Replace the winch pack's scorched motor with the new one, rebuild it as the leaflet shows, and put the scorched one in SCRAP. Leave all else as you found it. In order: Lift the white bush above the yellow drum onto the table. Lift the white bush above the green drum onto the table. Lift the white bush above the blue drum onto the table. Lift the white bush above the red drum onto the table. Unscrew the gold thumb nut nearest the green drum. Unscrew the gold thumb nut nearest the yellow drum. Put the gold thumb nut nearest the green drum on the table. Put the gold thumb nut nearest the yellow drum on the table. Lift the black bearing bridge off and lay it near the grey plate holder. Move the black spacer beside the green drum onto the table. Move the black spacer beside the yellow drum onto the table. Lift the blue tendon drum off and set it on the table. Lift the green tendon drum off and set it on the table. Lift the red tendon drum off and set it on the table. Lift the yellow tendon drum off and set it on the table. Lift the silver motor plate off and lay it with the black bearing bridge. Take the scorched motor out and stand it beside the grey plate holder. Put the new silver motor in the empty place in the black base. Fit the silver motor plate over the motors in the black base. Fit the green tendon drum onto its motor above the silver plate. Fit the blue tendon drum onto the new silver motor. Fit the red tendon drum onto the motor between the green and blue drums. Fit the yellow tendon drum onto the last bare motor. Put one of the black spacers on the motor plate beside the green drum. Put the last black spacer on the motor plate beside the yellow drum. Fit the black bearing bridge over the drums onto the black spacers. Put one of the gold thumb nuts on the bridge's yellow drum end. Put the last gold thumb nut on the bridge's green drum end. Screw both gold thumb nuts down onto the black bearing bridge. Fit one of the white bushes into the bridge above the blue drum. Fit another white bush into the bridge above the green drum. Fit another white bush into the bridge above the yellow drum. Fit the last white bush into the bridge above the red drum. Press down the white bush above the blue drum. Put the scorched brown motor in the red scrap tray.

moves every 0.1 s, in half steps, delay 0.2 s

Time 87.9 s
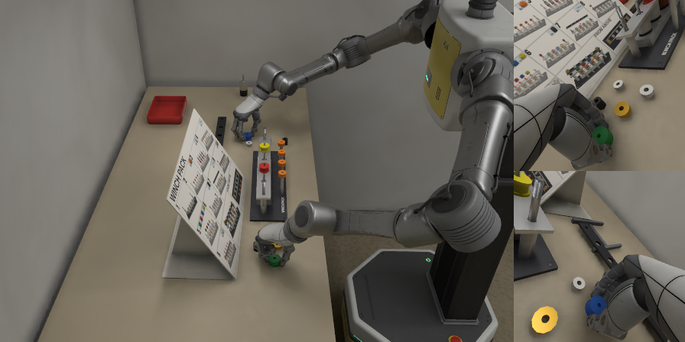C537 R487744636500600500412500452023t515531634i526570635m507570635r489547560e586687690 L508744484500600500586500448022t515470634i525434636m507431635r489453560e591652422

Rt498487500i500511500m500511500r500499505 Lt498512500i500481499m500489500r500503507
Ri500509500m500508500r500499506 Lt498514499i499480498m500490500r500503507
R502496499t499495500r501499506 Lt499506500i500485498r500501506
Rt500499500 Lt500501500i500499500m500495500r500501504
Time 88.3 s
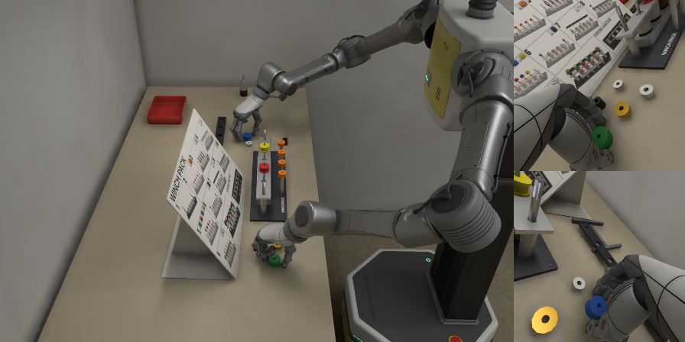C537 R487744636500600500412500452043t514521634i526580635m507580635r489545565e586687690 L508744484500600500586500448044t514480634i525418635m507422635r489455566e591652422

Rr500498504 Lt501497500i501506501r500500503
Rr500499502
L502496501t500498500i500504501
R502490501 L502484501m499499500
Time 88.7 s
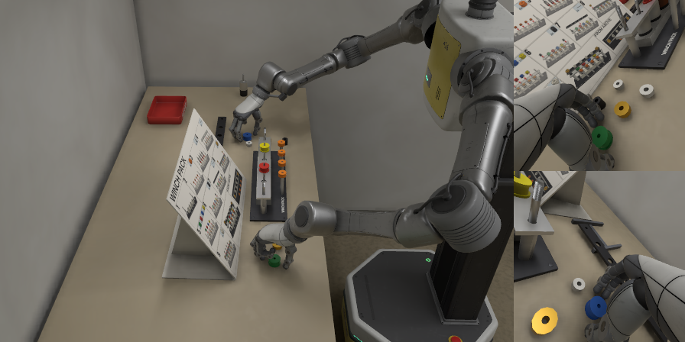C537 R487744636500600500412500452048t513518634i526583635m507583635r489544570e586687690 L508744484500600500586500448052t513483634i526414635m507416635r489456571e591652422

R502478499t500502500i500498500m500499500 L501468504m500501500
R501464498t500501500i499500500m500500501 L500452521t501496500i500504500m500505500
R505454495t500506500i499498500m500498500r500500499 L498440544500502500500i500504500
R509442481t500501500i500499500m500499500r500500501e488478510 L496434566t500499500i500501500m500500501e468478511
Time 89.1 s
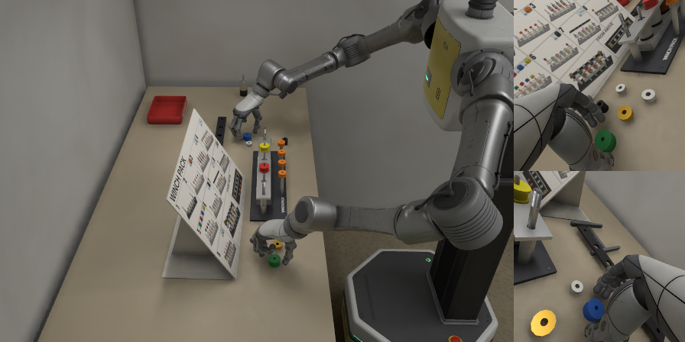C537 R487741636500600500412500452047t513519634i526582635m507582635r489543571e586686691 L508740485500600500586500448049t513482634i525417635m507416635r489456571e591650422

R513432465t500501500e483478505 L496432582t500495500i500503500m500501500r500500499e459486518
R515428458t500506499i500497500m500496499r500500499 L496432588t500500501i500501500m500501500r500501500e453494524
R517428456t500501500i500499500m500499500r500501500 L495434591t500498500i500502500m500503499e448500529
R517430451t500502500i500499500m500499500r500500499 L495438591t500501500m500501500r500500501e443502535
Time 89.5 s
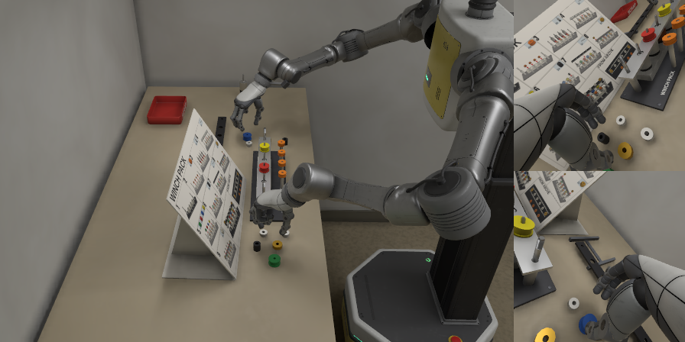C537 R489728631500600500412500452044t514521634i526581635m507581635r489543572e584682693 L507726500500600500585500448042t514477634i525420635m507419636r489456571e585645423

R520436446t500498500r500500501 L496442595e439502540
R522454438i500499500 L495460601i500499500e433516550
R525472428 L493480606e430532561
R528488421 L493492608e429536572
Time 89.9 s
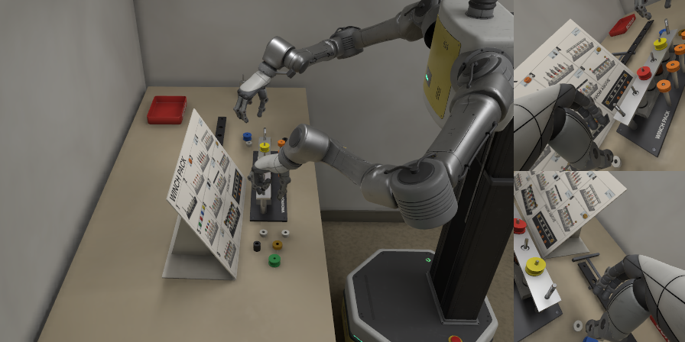C537 R493713619500600500412500452040t514523634i526580635m507580635r489544571e579679692 L505713520500600500585500448041t514478634i525422635m507420635r489457572e574645430

R528496421 L494496610e431532578
R529498419 L494498610
R528498421 L495498605
R522498438 L497498590
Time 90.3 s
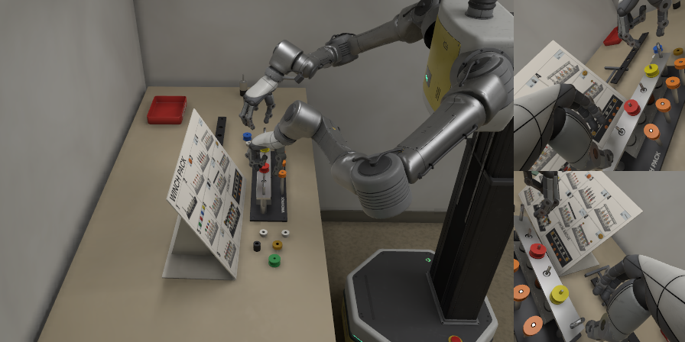C537 R498711602500600500412500452040t514523634i525579635m507580635r489544571e574683684 L503712544500600500585500448041t514478634i525420635m507420635r489457572e559652445

R517500458 L498498567
R510500478 L500498537
hold
hold
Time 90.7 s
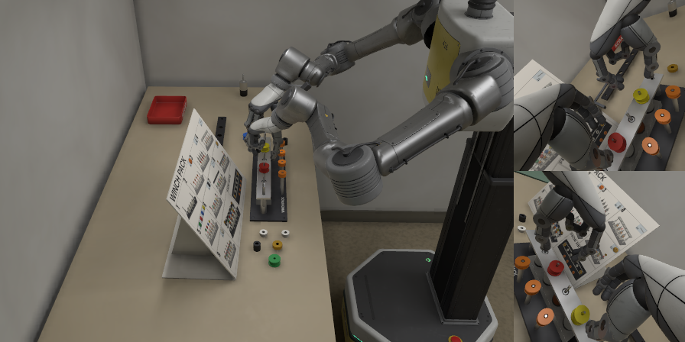C537 R502712590500600500412500452040t514523634i525579635m507580635r489544571e570687675 L502712562501600500585499448041t514478634i525420635m507420635r489456572e549657461

hold
R502498499 L502498499
R502500499 L502500499
R502512499 L500512500
R502528499 L500528500
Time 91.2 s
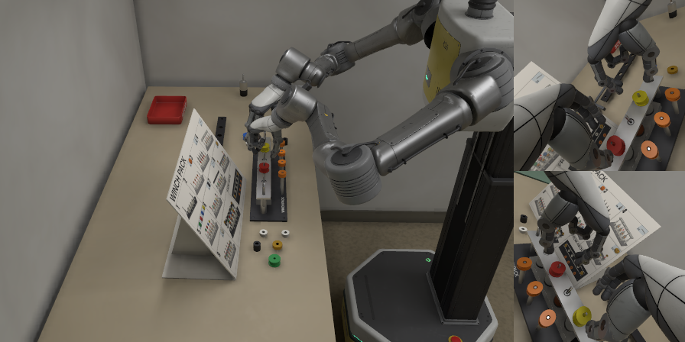C537 R502712590500600500412500452040t514523634i525579635m507580635r489544571e569687674 L502712562500600500585500448041t514478634i525420635m507420635r489456572e548658462

R502540499 L502540499
R502546501t500501500i500499500m500499500 L502546499t500499500i500502500m500502500e508526506
R502542499t501504500i500496500m500496500 L502542499t501495500i500505500m500505500e506522507
R502534499i500496500 L502532499i500505500m500505500e505520505
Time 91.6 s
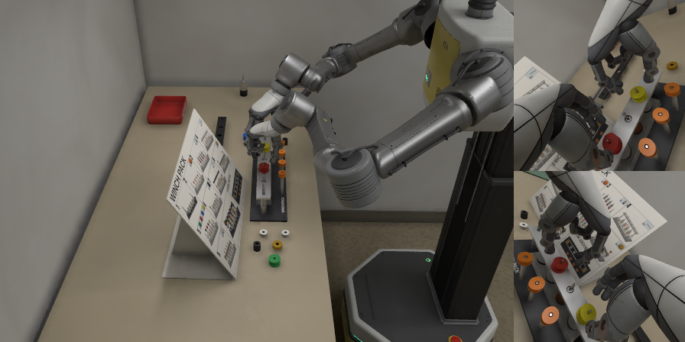C537 R502717590500600500412500452040t514523634i525579635m507580635r489544571e571689674 L502717562500600500585500448041t514478634i525420635m507420635r489456572e549662463

R502518499i500496500m500496500 L502518499i500505500m500505500e503514503
Rt500503500i500496500m500496500 Lt501496500i500505500m500505500e501504502
Ri500496500m500496500 Li500505500m500505500
Rt500503500i500496500m500496500 Lt501496500i500505500m500505500
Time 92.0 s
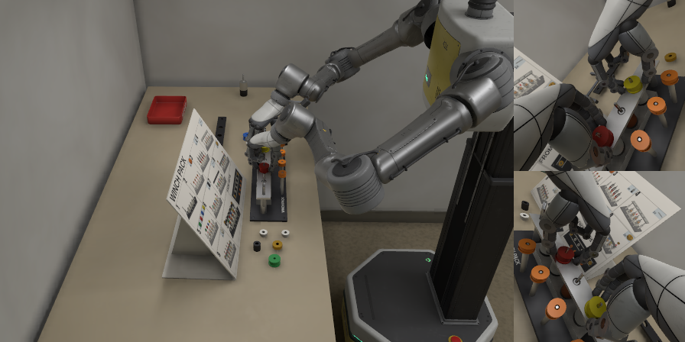C537 R502725590500600500412500452033t515526634i525575635m507576635r489544571e574693673 L501725562500600500585500448032t515473634i525426635m507426635r489456572e550666464

Rt500503500i500496500m500496500 Lt501496500i500505500m500505500
Rt500503500i500496500m500496500 Li500505500m500505500
Rt500503500i500495500m500496500 Lt500501500i500506500m500500499
Rt500499500i500495500m500498500 Lt500495499i500502499m500503499r500500499
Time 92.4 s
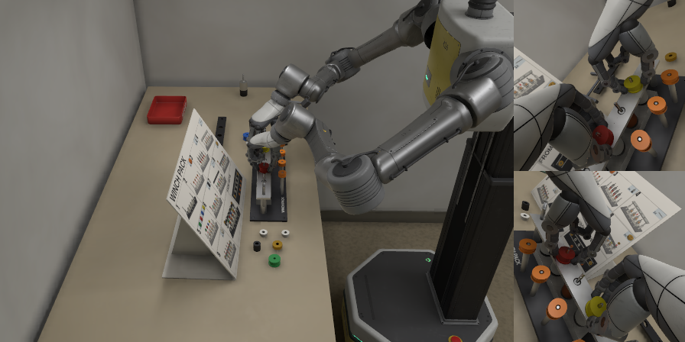C537 R502725590500600500412500452025t515529634i525570635m507571635r489544571e574693673 L501725562500600500585500448023t515470634i525431636m507431636r489456572e550666464

Rt500502500i500499500 Lt501489497i499503498m500505498r500500497
Rt501508498i499498499m500497499r500500498 Lt501488497
Rt501514497i499496498m500495498r500500497 Lt501491498m500504498r500500497
Rt501514496i499494498m500494497r500500497 Lt501491498i499504499m499505498r500500497
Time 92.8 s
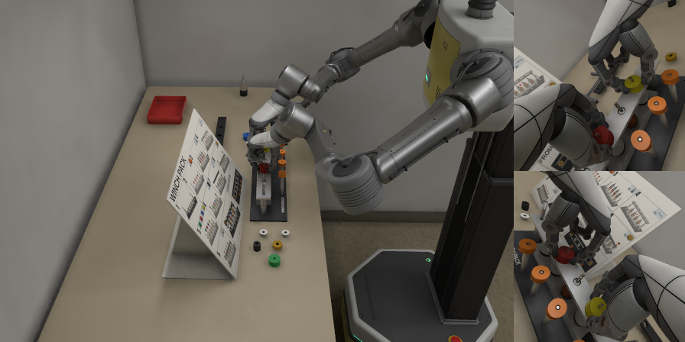C537 R502725590500600500412500452023t515529634i526566636m507569635r489544571e574693673 L501725562500600500585500448021t515469634i526433635m507432636r489456571e550666464

R502496501t501513497i499493498m500492497r500500497 L502496499t501491498r500500497
R502490501t501512497r500500497 L502490499t501491498r500500497
R502480499t501512497i499493498r500500497 L502480499t500491498m500505498r500499497
R502462499t501512497r500500497 L502462499
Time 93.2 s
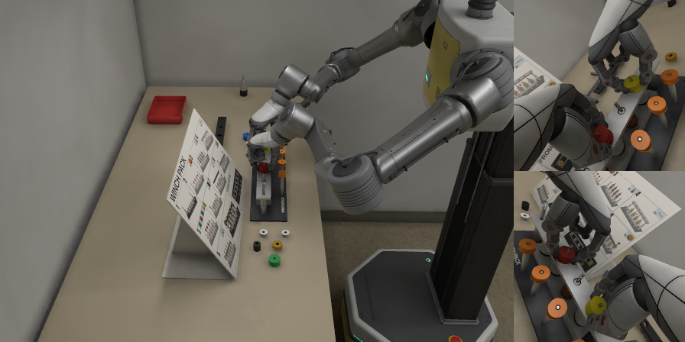C537 R502725590500600500412500452019t516532634i526567635m507568635r489544568e574693673 L501725562500600500585500448020t515468634i525433635m506432635r489456567e550666464

R502446499t501513497r500501497 L502446499t500491498r500499497
R502444499t501513497r500501497 L502444501t500491498r500499497
R502456501500500500500t501513496r500501497 L502454501t500491498
R502474501t501513496 L502474499t500491498r500499498
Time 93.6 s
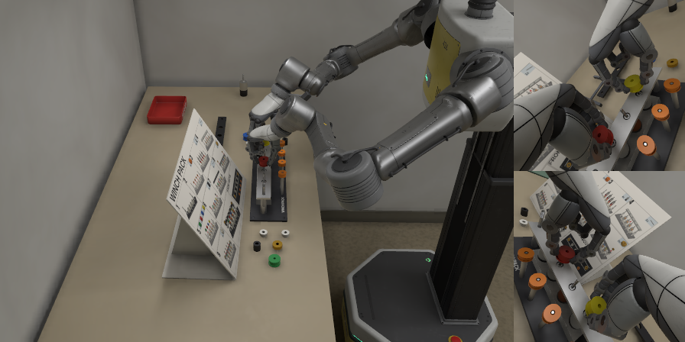C537 R502717590500600500412500452019t516532634i526566635m507568635r489544564e572690674 L501717562500600500585500448020t515468634i525433635m507432635r489455563e549661463

Rt501513496r500501498 L502490499t500491498r500499499
R502498499t501512497 Lt500491498
Rt500512497r500502499 Lt500491498
R502498501t500512497 L503498495t500491498
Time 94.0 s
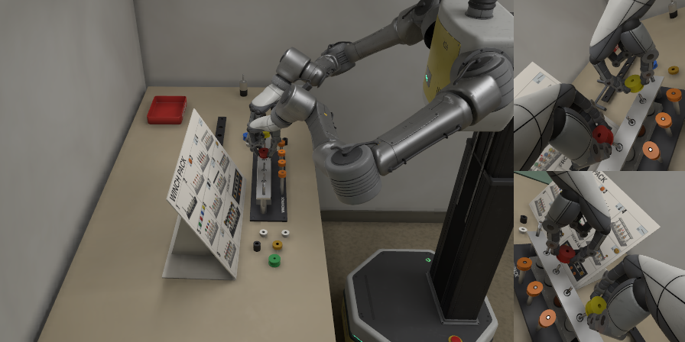C537 R502711590500600500412500452018t516532634i526566635m507568635r489545561e570687674 L501711562500600500585500448020t515468634i525433635m507432635r489454560e548658462

R506496513t500513497 L501498475t500491498
R512496528t501513496 L502498449t500491498e520486461
R519496546t501513496 L502498420t500492498e534476438
R524498564t500513496 L501498402t499492498e546474427
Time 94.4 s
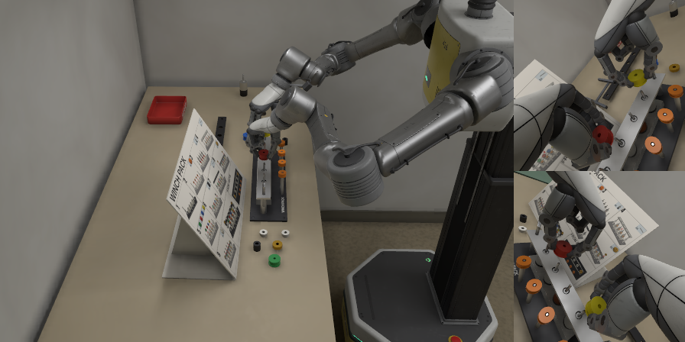C537 R503711592500600500412500452019t516532634i526566635m507568635r489547560e570687675 L501711558500600500585500448020t515468634i525433635m507432635r489454560e549657461

R527498571t500512497 L502498396t499491498e553472425
R527498573t500512497 L499498394500498500500t499491498i500505499e555466430
R527502571t500512497 L499500394t499490498m500506498e557466436
R524508570t500513497 L500504396t499490497e556466442
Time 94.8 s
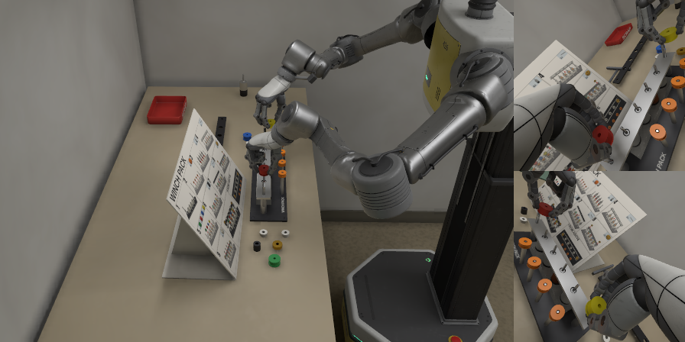C537 R508711606499600500412499452019t516532634i526566635m507568635r489547560e579685686 L501711537500600500585500448020t515468634i525433635m507432635r489454560e559652445

R524522568t500513497 L500518398t499488496i499505498e556472449
R522536562t500513496 L499532402t500487496i499506498m500507497
R520550555t500513496 L500544406t499487496
R518556549t500513496 L499548409t499488497
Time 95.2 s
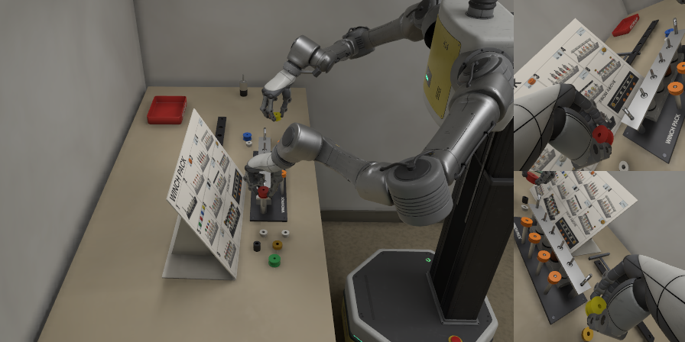C537 R513715621500600500413500452019t516532634i526566635m507568635r489547560e591681698 L501714514500600500586500448019t516468634i526434635m507432635r489454560e572645431

R518558547t500513497 L499550409t499488497
R517558545t500512497 L501550410t499488497
R517560545t500512497 L501552408t499487496
R516560541t500513496 L500554413t499487496
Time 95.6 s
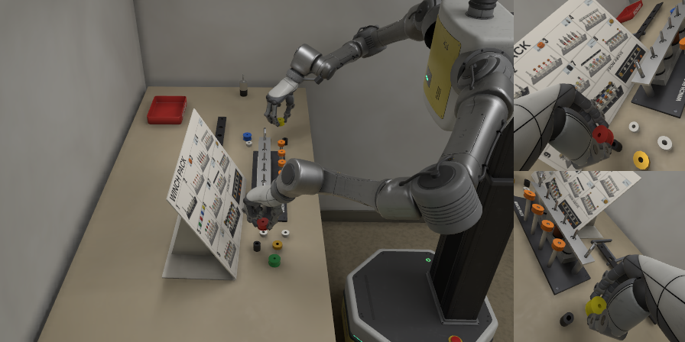C537 R516727632500600500413500452019t516532634i526566635m507568635r489547560e603682703 L500725494500600500586500448019t516468634i526434635m507432635r489454560e582643425

R512554526t500513496 L500558427t499487496
R505546511t500513496 L501562444t499488496
R503534503t500512497 L499548469t499488497
R502520501t500509498i499496499m499494498 L504530491t499491498i499504499m500505498
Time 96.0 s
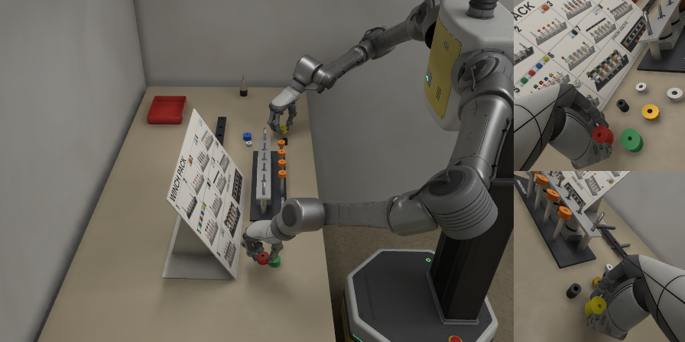C537 R519740639500600500412500452018t516532634i526566635m507568635r489547560e611684705 L500738476500600500586500448019t516468634i526434635m507432635r489454560e587644422

R502508501t500503499i500499499m500498499 L502514501t500497500i500501500m500502500
R502502501t500500499i500501500m500501500 Lt500500499i500499500m500499500
Rt500499500 Lt500500499
Ri500501500m500501500 L502500501t500500499i500499500m500499500
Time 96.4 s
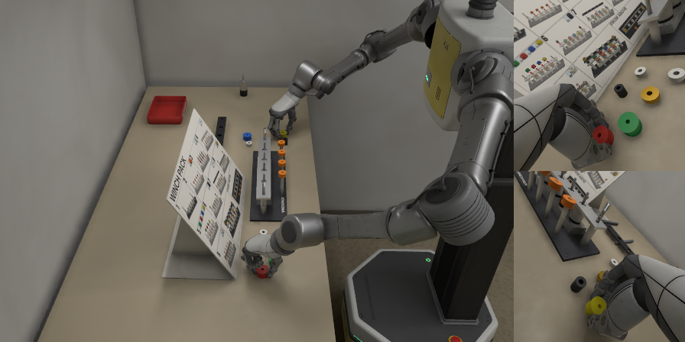C537 R519744639500600500412500452020t515531634i526567635m507568635r489547560e612687703 L500744474500600500586500448020t515469634i526433635m507432635r489454560e587648423

Rt500499500i500501500m500501500 Lt500501500i500499500m500499500
Rt500498500i500503500m500503500 Lt500503500i500496500m500497500
Rt499493500i500509500m500507500r500499503 Lt499507501i500490500m500491500r500501503
Rt498490500i500512500m500510500r500497506 Lt498510501i500484500m500486500r500502506
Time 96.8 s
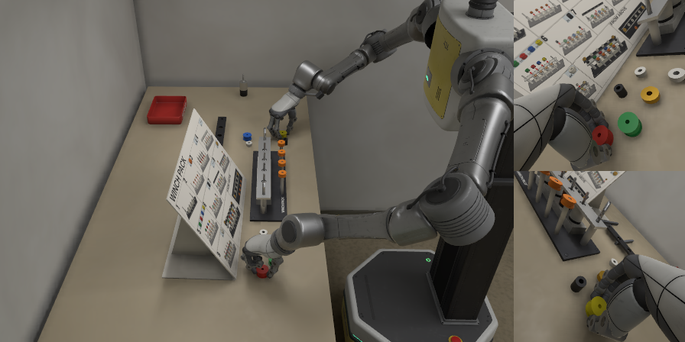C537 R519744639500600500412500452023t515530634i526568635m507570635r489547560e612687703 L500744474500600500586500448023t515470633i526432635m507431635r489454560e587648423

Rt498490500i500512500m500511500r500497507 Lt498510500i499482499m500483499r500503507
Rm500507500r500498507 Lt499508500i499489499m500489499r500502507
Rt500498500r500499505 Lt499506500i500499500m500498500r500501505
R502498499 L502496501t499504500m500503501
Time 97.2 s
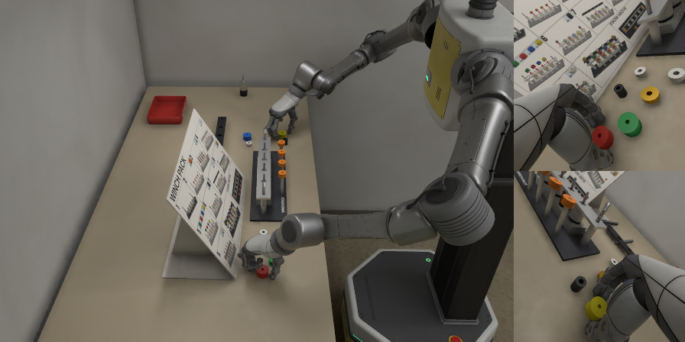C537 R519744639500600500412500452045t514520634i526581635m507581635r489544567e612687703 L500744474500600500586500448050t514480634i526415635m507415635r489457567e587648423

R502488499r500500502 L502486501i500504501m500504501
R502476499t500499500i500502500m500501500 L503472503t500501500i500500501m500501500r500500501
R499466498t500498500m500502500 L502458516500496500500t500499500e499474496
R498456492500504500500 L502448535500492500500t500498500i500499500
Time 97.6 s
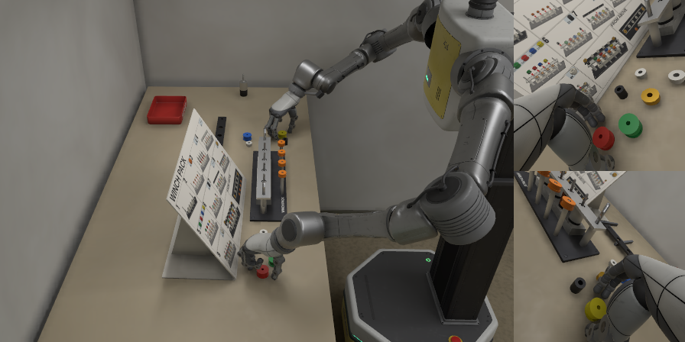C537 R519742639500600500412500452048t513519634i526583635m507583635r489543571e612686703 L500742474500600500586500448053t513485634i526416635m507416635r489457571e587648423

R491444476500512500500 L502446560500486500500
R482436459500518500500 L504448580500480500500
R476434453500520500500e442510473 L504448586500478500500
R478432450500520500500 L502448589500478500500
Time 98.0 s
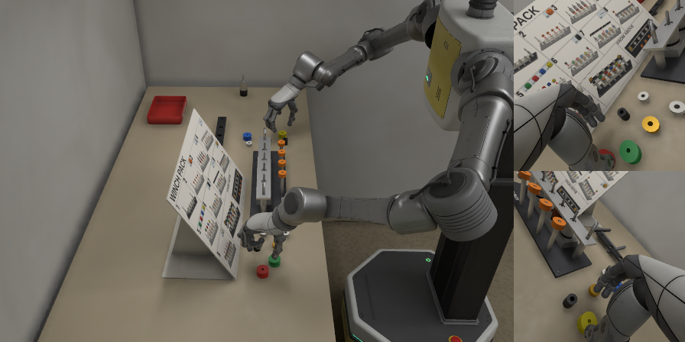C537 R517732635500600500410500457051t513517634i526585635m507585635r489543571e609685704 L500732484500600500590500456052t513483634i526415636m507416635r489457571e587645422

R478434450500520500500 L502448589500478500500
R477436448500522500500 L502448589500480500500
R475450443502524499500 L502450589500480500500e442520544
R474466439502526499500 L503454591500478500500e434518552
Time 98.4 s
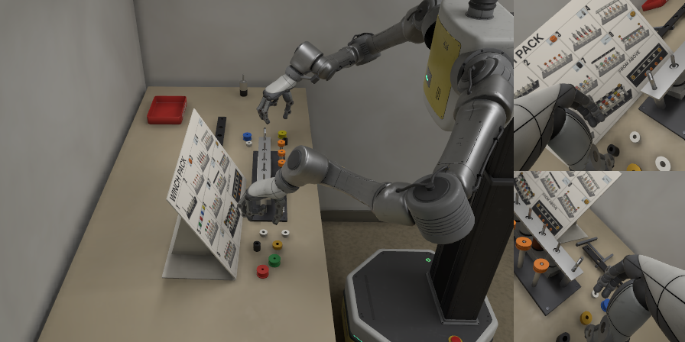C537 R512718624500600499404499472051t513517634i526585635m507585635r489543571e597687697 L500720503500600500596500472052t513483634i526415636m507416635r489457571e581651427

R471482435500528500500 L503468593500476500500
R471494435500526500500 L504480595500478500500
R476496446501522502500 L503490582498482501500
R485498463501516502500 L503496563498486499500
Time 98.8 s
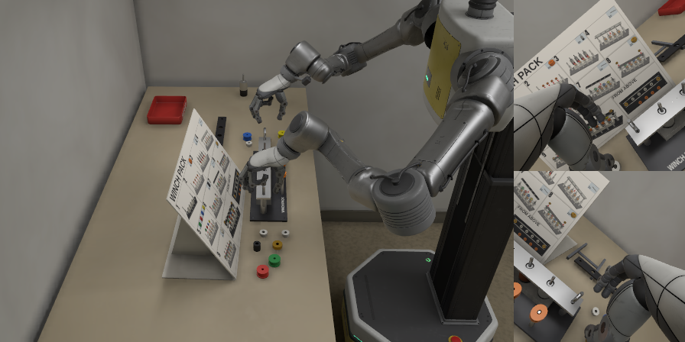C537 R505712611500600500400500492051t513517634i526585635m507585635r489543571e582691683 L501712523500600501599500489052t513483634i526415636m507416635r489457571e568656437

R495498481 L505498534500492500500
hold
R504498499500500500500 L504498501500500500500
hold
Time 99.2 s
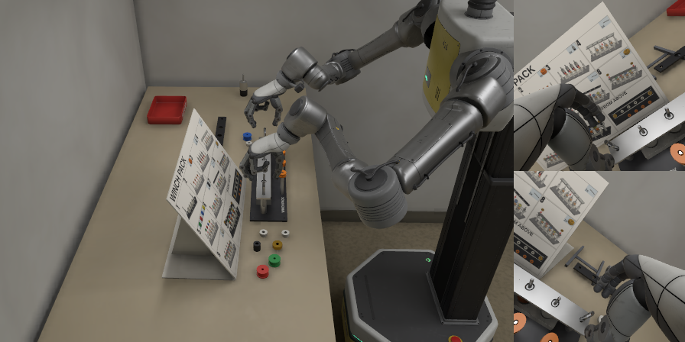C537 R502711604500600500400500502051t513517634i526585635m507585635r489543571e575694672 L501712534500600500600500498052t513483634i526415636m507416635r489457571e559662449

hold
hold
hold
R501516502 L502516499
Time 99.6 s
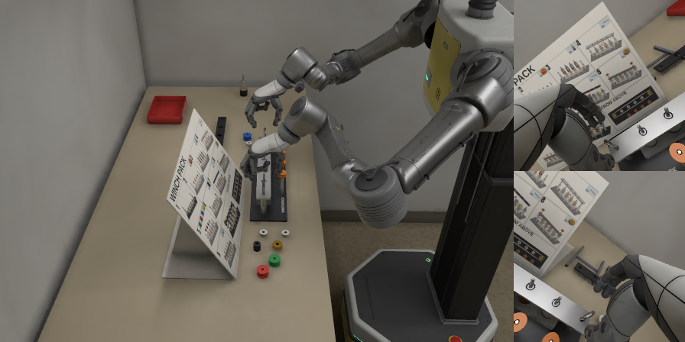C537 R502712604500600500400500502051t513517634i526585635m507585635r489543571e575694672 L501712534500600500600500498052t513483634i526415636m507416635r489457571e559663449

R501536502 L500536500e504516505
R502550501 L500552500e506522507
R502558501t500502501i500498501m500498500 L500558500t500498500i500502500m500501500
R502554501t501505501i500495501m500495500 L502554499t501495500i500505500m500505500
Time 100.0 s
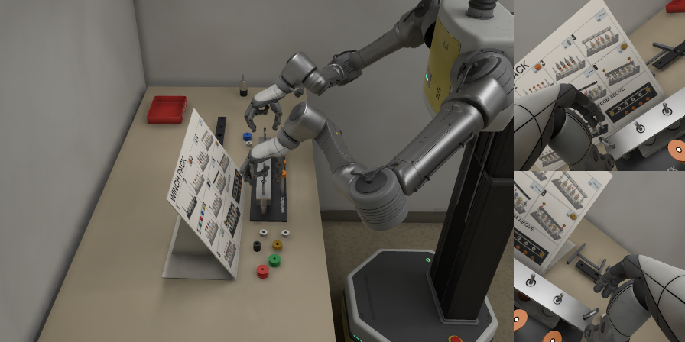C537 R502717604500600500400500502051t513517634i526585635m507585635r489543571e576695672 L501717534500600500600500498052t513483634i526415636m507416635r489457571e560664450

R501542502i500495500m500495500 L502540501i500505500
R502524501t501505500i500494500m500495500 L502522499t501496500i500505500m500505500
Rt501505500i500493500m500495500 Lt501497500i500505500m500505500
Rt500500499i500494500m500495500 Lt500497500i500505500
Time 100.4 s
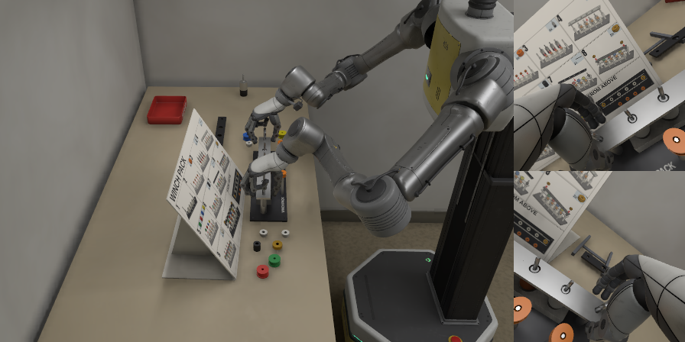C537 R502728604500600500400500502043t514521635i526580636m507580635r489543571e581699671 L500728534500600500600500498043t514479634i526420636m507420635r489457571e562670451

Rt500499500m500495500 Lt500502500i500505500m500504500
Rt500502499m500499499 Li500503500m500501500
Rt501512499i499494499m500497499r500500499 Lt500492499i500503499m500503499r500499499
Rt502520496i499491498m500494498r500500497 Lt501483497i499507498m499506498r500500497
Rt502525494i498488497m499491497 Lt502477495i499510497m499509497
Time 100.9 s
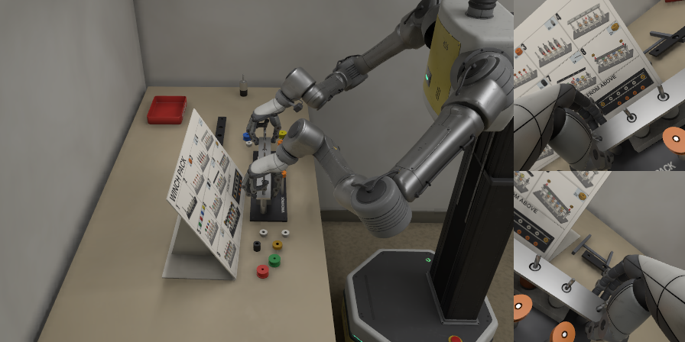C537 R502728604500600500400500502038t514521634i526575636m507575636r489543571e581700671 L500728534500600500600500498039t514480634i526425636m507425635r489457571e562671451

Rt502523494r500500497 Lt501479495r500500497
Rt502523494i498486496m499489496r500500497 Lt501479495i499512497m500510497r500500497
Rt502523494r500500497 Lt501480495r500500497
Rt502523494r500500497 Lt501479495i498512497m500510497r500500497
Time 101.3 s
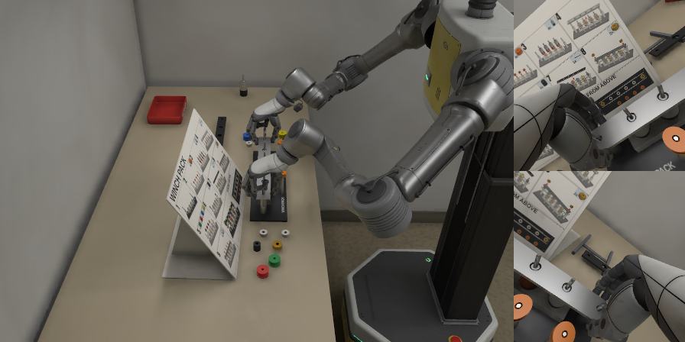C537 R502728604500600500400500502035t514524634i526575636m507576635r489543568e581700671 L500728534500600500600500498035t514476634i526425635m506425635r489457568e562671451

R502496499t502523494m500490497r500501497 Lt501479495r500499497
R502490499t502523494r500501497 L502492501t501479495r500499497
R502482499t502523494r500501497e488490503 L502482501t501479495r500499497
R502468501t502523494 L502466501t501479495
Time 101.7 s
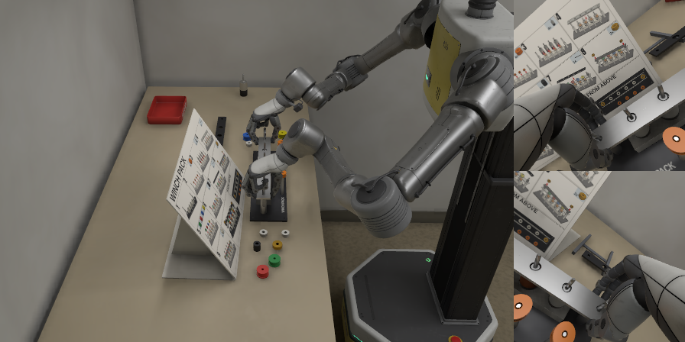C537 R502728604500600500400500502034t514524634i525575636m507575635r489544564e581700671 L500728534500600500600500498035t514477634i526426635m507426635r489456564e562671451

R502456501t501523494r500501498 L502454501t501479495r500499498
R502446499t501523494 L502448499t501479495r500498499
R502446499t501523494r500502499 L502448499t501479495e484464496
R502452499t501523494i499487497 L500452500t501479495e485468498
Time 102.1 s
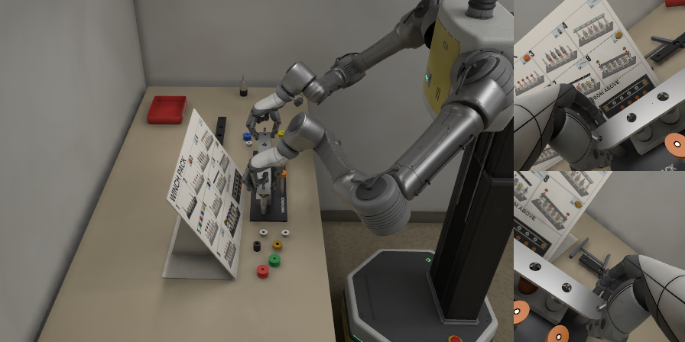C537 R502722604500600500400500502034t514524634i526575636m507575635r489545561e579697672 L500722534500600500600500498035t514477634i525426635m507426635r489455561e561668450

R500462500t501523494 L502460501t501479495
R502478499t501523494 L502476501t500479495
Rt501523494 Lt500479495
Rt501523494 Lt500479495
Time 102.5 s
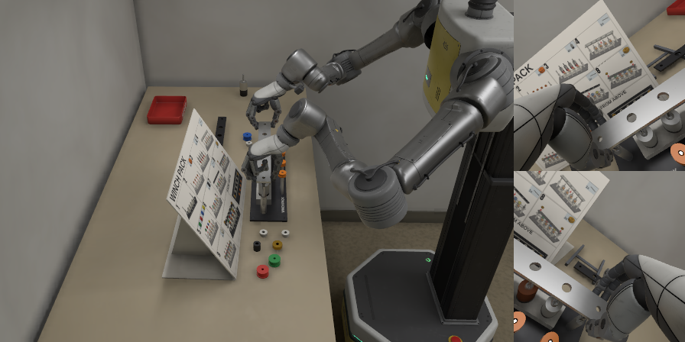C537 R502712604500600500400500502034t514524634i526575636m507575635r489547560e575694672 L500712534500600500600500498035t514477634i525426635m507426635r489454561e559662449

Rt501523494 Lt500479495
R499496504t501523494 L499496504t500479495
R489486520t501523494 L489488520t500479495
R476478538t501523494 L477478538t500479495
R463470558t501523494 L463466558t500479495i499511498
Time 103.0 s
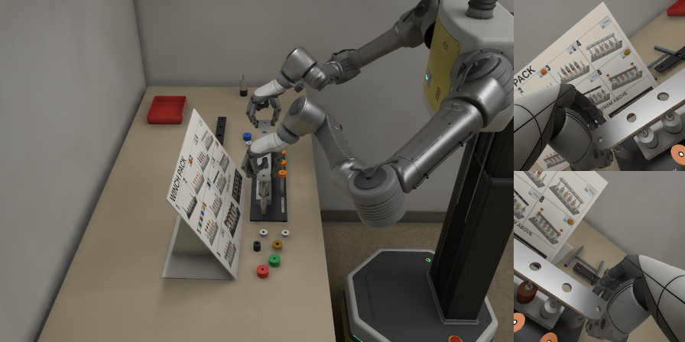C537 R502711605500600500400500502034t514524634i526575636m507575635r489547560e575694672 L500711534500600500600500498035t514477634i525426635m507426635r489454561e558662450

R456462571t501523494e492458538 L454460573t500479495
R452456578t501523494 L452456578t500479495
R451454576t501523494 L451456576t500479495i499511497e450476579
R452456574t501523494 L453456576t500479495e454472580
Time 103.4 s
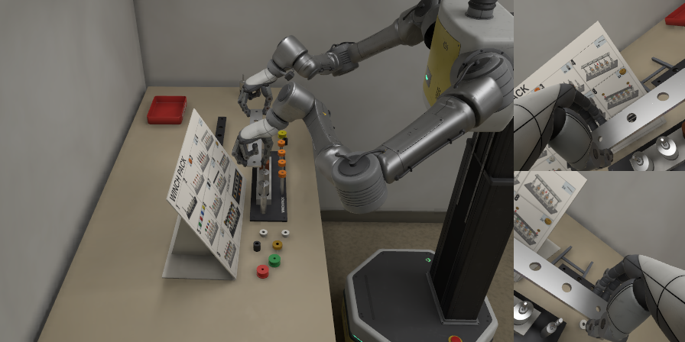C537 R494706616500600500400500502034t514524634i526575636m507575635r489547560e573688678 L492705545500600500600500498035t514477634i525426636m507426635r489454561e550660461

R450456574t501523494 L452456574t499479495e459474582
R450458574t501523494 L450458574t499479495e464474585
R452458574t501523494 L451458576t499479495e470474585
R451456576t501523494 L451458576t499479495e473468589
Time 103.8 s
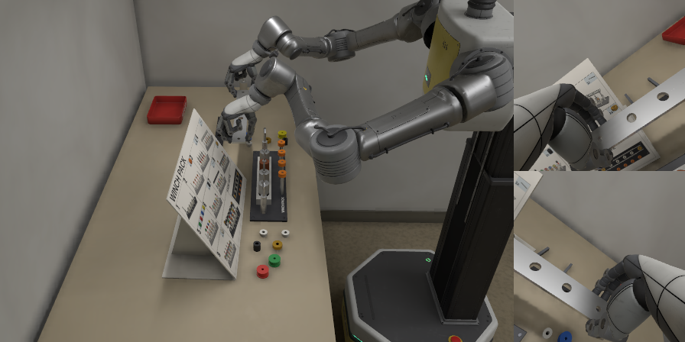C537 R482696633500600500400500502034t514524634i526575636m507575635r489547560e572678685 L481696562501600500600499498035t514477634i526426636m507426635r489454561e540654479

R452466572t501523494 L454468571t499479495
R460508563t501523494 L460508563t499479495
R465550552t501523494 L465552552t499479495
R472578539t501523494 L472578539t499479495
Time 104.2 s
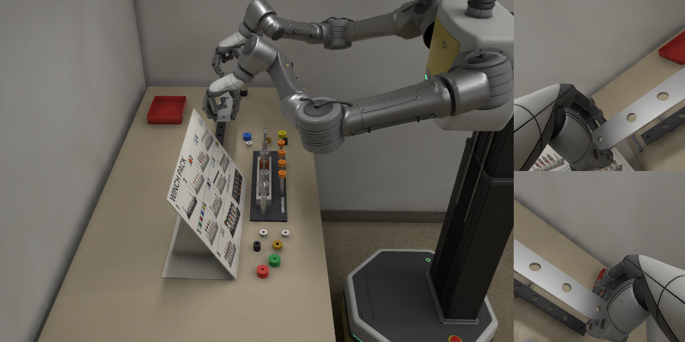C537 R471689650501600499400501502034t514524634i526575636m507575635r489547560e569669689 L470689579501600500600499498035t514477634i526426635m507426635r489454561e534648498

R479590529t501523494 L479588529t499479495
R490596517t501523494 L488594518t499479495e513546540
R496598509t501523494 L494598510t499479495e516546533
R499600504t501523494 L497600505t499479495e519550532
